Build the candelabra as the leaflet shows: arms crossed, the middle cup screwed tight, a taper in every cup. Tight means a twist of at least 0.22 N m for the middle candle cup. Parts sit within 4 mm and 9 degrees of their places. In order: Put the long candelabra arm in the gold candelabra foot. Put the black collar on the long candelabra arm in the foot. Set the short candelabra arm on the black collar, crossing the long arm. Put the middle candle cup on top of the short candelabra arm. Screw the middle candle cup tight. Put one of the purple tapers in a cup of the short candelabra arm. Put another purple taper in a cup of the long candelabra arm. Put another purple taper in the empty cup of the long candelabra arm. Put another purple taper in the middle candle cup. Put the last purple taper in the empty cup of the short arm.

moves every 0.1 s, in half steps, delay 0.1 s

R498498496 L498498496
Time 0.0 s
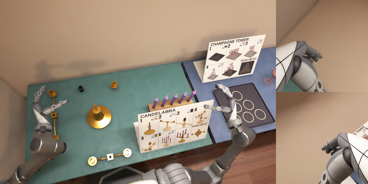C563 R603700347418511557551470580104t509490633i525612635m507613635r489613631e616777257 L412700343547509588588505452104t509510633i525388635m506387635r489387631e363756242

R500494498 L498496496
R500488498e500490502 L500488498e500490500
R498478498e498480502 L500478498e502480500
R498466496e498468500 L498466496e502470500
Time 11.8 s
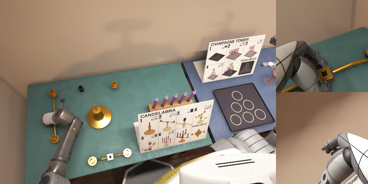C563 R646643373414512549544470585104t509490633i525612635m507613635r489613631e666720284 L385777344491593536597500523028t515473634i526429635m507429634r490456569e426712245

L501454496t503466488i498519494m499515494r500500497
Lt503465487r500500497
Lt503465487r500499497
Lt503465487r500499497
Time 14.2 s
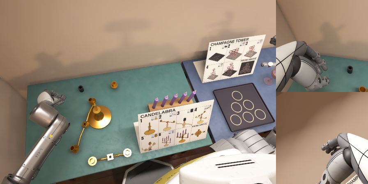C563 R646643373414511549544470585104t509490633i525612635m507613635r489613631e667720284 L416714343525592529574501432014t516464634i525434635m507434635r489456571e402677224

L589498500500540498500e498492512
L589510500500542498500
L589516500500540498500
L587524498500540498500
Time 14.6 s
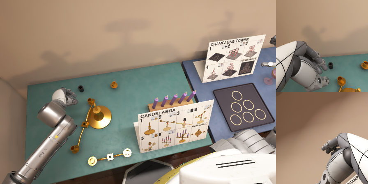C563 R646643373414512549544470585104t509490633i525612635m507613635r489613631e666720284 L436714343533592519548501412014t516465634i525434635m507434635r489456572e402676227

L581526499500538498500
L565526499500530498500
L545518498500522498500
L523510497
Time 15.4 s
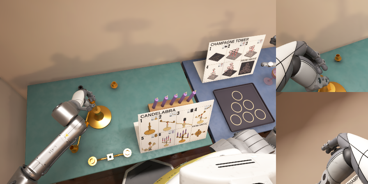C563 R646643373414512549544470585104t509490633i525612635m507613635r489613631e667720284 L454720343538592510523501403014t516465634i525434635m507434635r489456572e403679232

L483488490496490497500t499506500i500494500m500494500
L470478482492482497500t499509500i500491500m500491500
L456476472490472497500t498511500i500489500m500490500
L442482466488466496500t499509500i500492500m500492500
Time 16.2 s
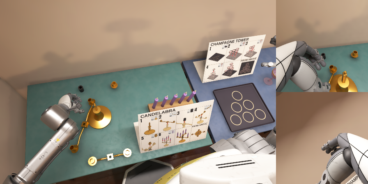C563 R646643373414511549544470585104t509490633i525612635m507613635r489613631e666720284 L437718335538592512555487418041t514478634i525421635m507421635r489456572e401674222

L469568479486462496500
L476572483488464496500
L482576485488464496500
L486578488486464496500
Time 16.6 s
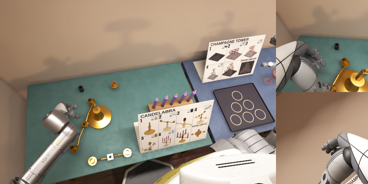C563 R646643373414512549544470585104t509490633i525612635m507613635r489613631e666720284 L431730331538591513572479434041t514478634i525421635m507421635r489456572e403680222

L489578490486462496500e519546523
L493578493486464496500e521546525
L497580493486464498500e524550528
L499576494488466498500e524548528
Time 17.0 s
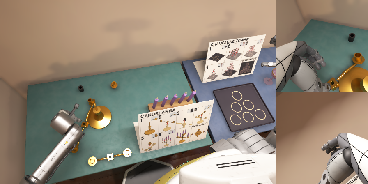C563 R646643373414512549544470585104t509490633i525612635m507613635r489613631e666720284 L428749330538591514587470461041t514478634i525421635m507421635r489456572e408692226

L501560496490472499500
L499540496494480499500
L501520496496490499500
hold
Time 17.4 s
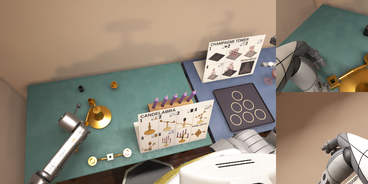C563 R646643373414512549544470585104t509490633i525612635m507613635r489613631e667720284 L427760329536592515592467479041t514478634i525421635m507420635r489456572e411698229

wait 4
L498498498
hold
hold
L501500496
L506514499
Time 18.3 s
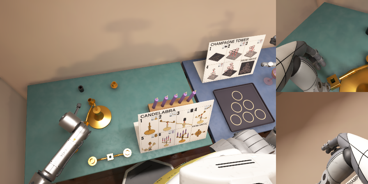C563 R646643373414512549544470585104t509490633i525612635m507613635r489613631e667720284 L427761329536592515592467479041t514478634i525421635m507421635r489456572e412698229

L512532500
L514540500
L514540500
L514538500
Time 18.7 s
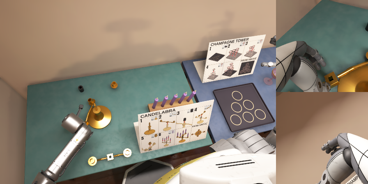C563 R646643373414512549544470585104t509490633i525612635m507613635r489613631e667720284 L430766329537592514592467479041t514478634i525421635m507421635r489456572e414701230

L514536498t500498500i500502500m500502500
L512534498t501494500i500505500m500506500
L510528497t501491500i500508500m500509500
L506516499t502490500i500510500m500510500
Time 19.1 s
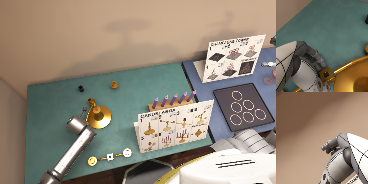C563 R646643373414512549544470585104t509490633i525612635m507613635r489613631e667720284 L433775330537592514592467479035t514475634i525424635m507424636r489456572e417707231

Lt500498499i500501499m500501499
Lt501485496i499506498m500506497r500500498
L502500498500500498500t503472490i498512496m499512494r500500497
L502500498t503467487i498516495m499516493r500500497
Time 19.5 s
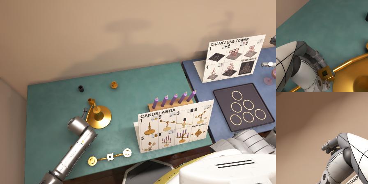C563 R646643373414512549544470585104t509490633i525612635m507613635r489613631e667720284 L433776330536592515592467479029t515471634i525426635m507426635r489456571e418707231

Lt503469488r500500497
L500496498t503468488i498518495m499518493r500500497
L500476498t503468488r500500497e492486501
L500456498t503468488r500499497e486478502
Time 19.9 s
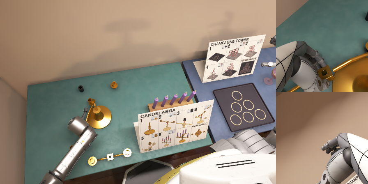C563 R646643373414512549544470585104t509490633i525612635m507613635r489613631e667720284 L433776330537592514592466480028t515470634i525426635m506426635r489456567e417707231

L498444500t503468488r500499497e482474501
L498446498t503468488r500499497e486478502
L498464498t503468488r500499497e492486503
Lt503468488e496494501
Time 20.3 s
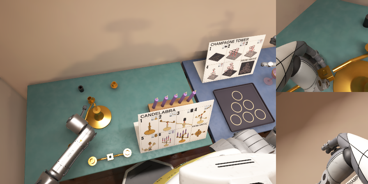C563 R646643373414512549544470585104t509490633i525612635m507613635r489613631e666720284 L433766330537592515592467479028t515470634i525426635m506426635r489455563e415702231

Lt503468488r500499498
Lt502468488r500499499
L498490500502500500500t502468488r500499499
L495472509504508503500t502468488
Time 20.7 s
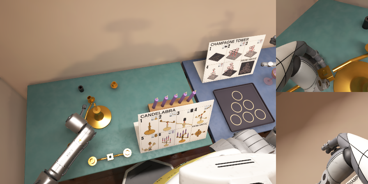C563 R646643373414512549544470585104t509490633i525612635m507613635r489613631e667720284 L433766330537592515592466480028t515470634i525426635m506426635r489454561e414702231

L489450521505520505500t502468488
L483428534507530507500t502468488
L480414544509536507500t502468488e473446520
L479408548511538510500t502468488m500517494e473440522
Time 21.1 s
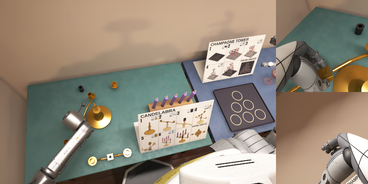C563 R646643373414512549544470585104t509490633i525612635m507613635r489613631e667720284 L431755335536593513589471464028t515470634i525426635m506427635r489453560e410695234

L481406546511538510500t502468488e477442523
L483406546511538510500t502468488e481446524
L487406547511538508500t502468488m499517493e482446526
L493408548511538508500t502468488e486446528
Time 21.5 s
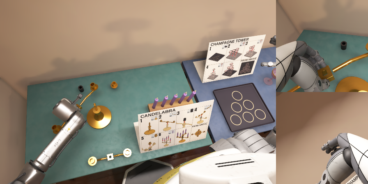C563 R646643373414512549544470585104t509490633i525612635m507613635r489613631e667720284 L427737346532594510577480439028t515470634i525426635m507426635r489453560e406683239

L501410547511538510500t501468488e490450531
L521416539511538510500t501468487e492458525
L543430526511538510500t501468487e495468522
L567452499511538508500t501468487
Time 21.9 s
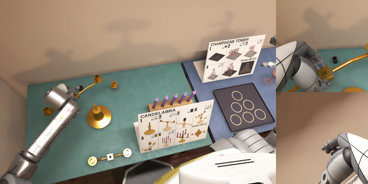C563 R645643373414512549544470585104t509490633i525612635m507613635r489613631e666720284 L428722354529595508560488421028t515471634i525426635m506427635r489453560e405676243

L581480473511538508500t501468488
L583498453511538508500t501468488
L579508444509536507500t501468488
L564508450507530505500t501468487
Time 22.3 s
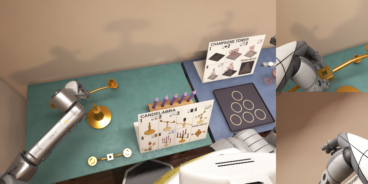C563 R646643373414511549544470585104t509490633i525612635m507613635r489613631e667720284 L443717351525597508537498407028t515471634i525426635m506427635r489453560e404675241

L546508462506522503500t501468487
L523502479504512503500t501468488
L507500491500504500500t501468488
Lt501468488
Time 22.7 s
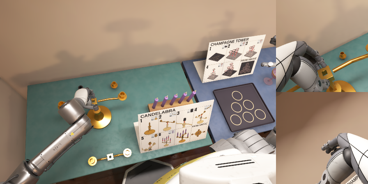C563 R646643373414512549544470585104t509490633i525612635m507613635r489613631e667720284 L454719343522597508521504402028t515471634i525426635m506427635r489453560e404677236

Lt501468488
Lt500468488
L498498498501500496500t500468488
L498502500t500468488
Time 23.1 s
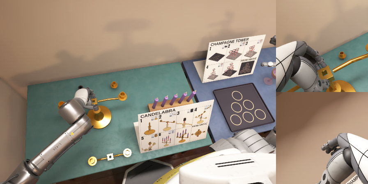C563 R646643373414512549544470585104t509490633i525612635m507613635r489613631e667720284 L453719344523597508521503402028t515471634i525427635m506427635r489453560e404677236

L498506498503498496500t500468488
L498506498t500468488
L499508496t500468488
L499512496t500468488
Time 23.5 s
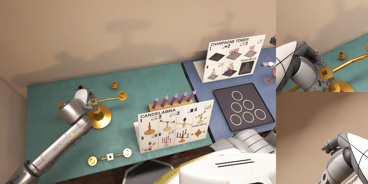C563 R646643373414512549544470585104t509490633i525612635m507613635r489613631e667720284 L453721344525596509521504402028t515471634i525427635m506427635r489453560e404679235

L501516496t500468488e502506500
L500518498t500468488e502506500
L500520498t500468488
L499524496t500468488
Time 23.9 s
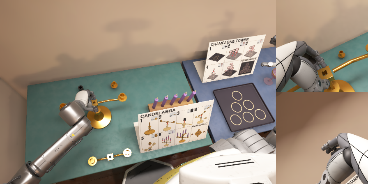C563 R646643373414512549544470585104t509490633i525612635m507613635r489613631e667720284 L453725344525596509521503402028t515471634i525427635m506427635r489453560e405681235

L499532496t500468488
L501540496t500468488
L501544496t499468488
L499546496t499468488
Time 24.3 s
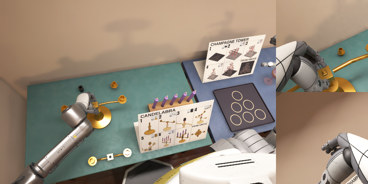C563 R646643373414512549544470585104t509490633i525612635m507613635r489613631e667720284 L453733344525596509521503402028t515471634i525427635m506427635r489453560e407687234

L500546498t499468488
L500544498t499468488
L501530496t499468488
L499516496t499468488
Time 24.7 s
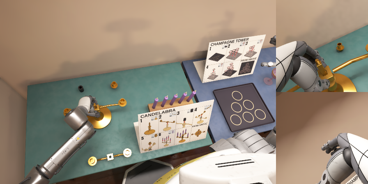C563 R646643373414512549544470585104t509490633i525612635m507613635r489613631e667720284 L453743344525596509521503402028t515471634i525427635m506427635r489453560e409692233

Lt499468488
Lt499468488
L500496498t499468488
Lt499468488
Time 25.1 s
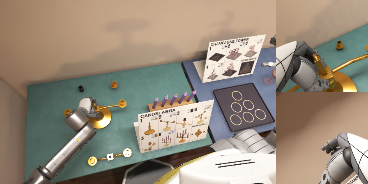C563 R646643373414512549544470585104t509490633i525612635m507613635r489613631e667720284 L453745344525596509521503402028t515471634i525427635m506427635r489453560e409693233

L500500498t498475492i499513497m500512496
Lt499491498i500505499m500504499
L501498496t500501500i500499500m500499500
hold
Li500499500
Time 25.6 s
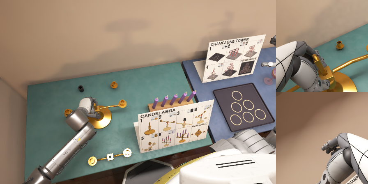C563 R646643373414511549544470585104t509490633i525612635m507613635r489613631e667720284 L453745344525596509522504402030t515472634i525426636m507426636r489453560e409693233

Lt500500499m500499500
Lt500502500i500497500m500497500
Lt499508500i500493500m500493500r500501503
Lt498510500i500490499m500491499r500501506
Lt498510500i500490500m500491500r500501506
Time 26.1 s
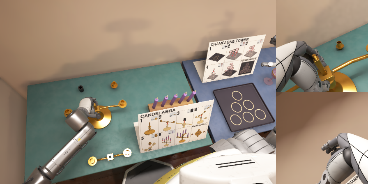C563 R646643373414511549544470585104t509490633i525612635m507613635r489613631e667720284 L453745344525596509522504402038t514475634i525421636m507422636r489454561e409693233

Li500495500m500495500r500501506
Li500499500r500501505
Lr500502504
hold
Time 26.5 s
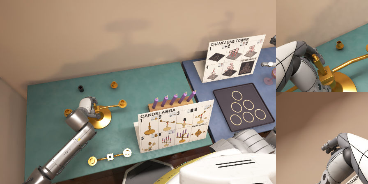C563 R646643373414512549544470585104t509490633i525612635m507613635r489613631e667720284 L453745344525596509522504402056t513485634i525413635m507413635r489456569e409693233

hold
hold
L498494498
L495474495
L491450495
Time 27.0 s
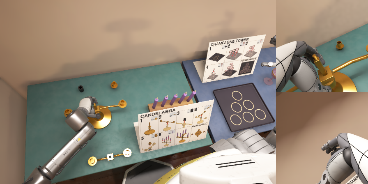C563 R646643373414512549544470585104t509490633i525612635m507613635r489613631e667720284 L453743344525596509522504402056t513485634i525414635m507413635r489457571e409692233

L487432492e477446503
L483426494e475440503
L477430509498502502500
L468442528t500498500i500502500m500502500
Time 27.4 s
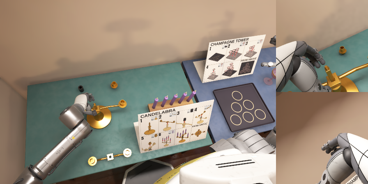C563 R646643373414511549544470585104t509490633i525612635m507613635r489613631e667720284 L450729344524597509521503402056t513485634i525414635m507413635r489457571e404681234

L451464558497502506500t500497500i500501500
L442488581497502508500t501489499i500505500m500505499r500500498
L438508592497502508500t500498500i500502500m500502500r500500501
L439522590499502508500t500494500i500504500m500504500r500499500
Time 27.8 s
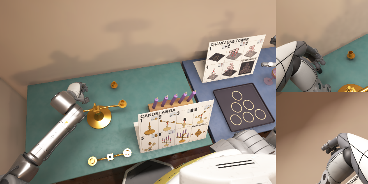C563 R646643373414512549544470585104t509490633i525612635m507613635r489613631e667720284 L439726359521598506519502402045t514478633i525417635m507417635r489457570e405676246

L443536587499502508500t499504500i500499500m500499500r500500501
L446550583499500510500t500503500m500499500
L451564576499500510500e541516581
L456574570499502510500
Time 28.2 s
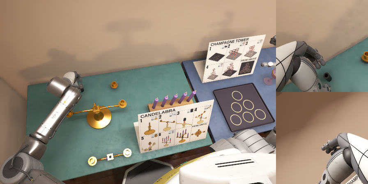C563 R646643373414512549544470585104t509490633i525612635m507613635r489613631e667720284 L427736377516599503518500402049t513482633i525417635m507417635r489457571e412677263

L461584563499502510500
L468588554499500510500
L476574539501500508500
L483556522501500508500
